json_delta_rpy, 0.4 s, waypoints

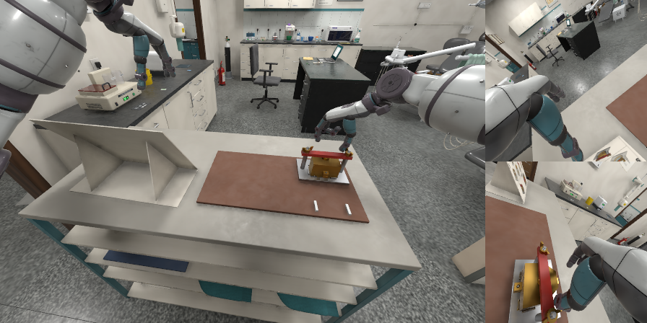R 882 -122 126, 0 0 -100, 45 89 0, 47, tips 23 12 153, 22 105 155, 9 54 92. L 736 460 348, 0 0 -100, -100 0 0, 119, tips 21 14 152, 30 -130 154, 6 -130 154. Camera 223 25 506, 75 22 -63, 29 -96 0

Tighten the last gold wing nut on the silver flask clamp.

{"right": {"position": {"x": -4.7, "y": -6.0, "z": 18.0}, "rotation": {"roll": 0.0, "pitch": 0.0, "yaw": 1.3}, "grip": 0.29, "thumb": {"thumb_x": 1.1, "thumb_y": 9.0, "thumb_z": -15.4}, "index": {"index_x": 1.5, "index_y": -9.7, "index_z": -13.6}, "middle": {"middle_x": 0.0, "middle_y": 0.2, "middle_z": -0.3}}, "left": {"position": {"x": 0.2, "y": -0.6, "z": 0.1}}}
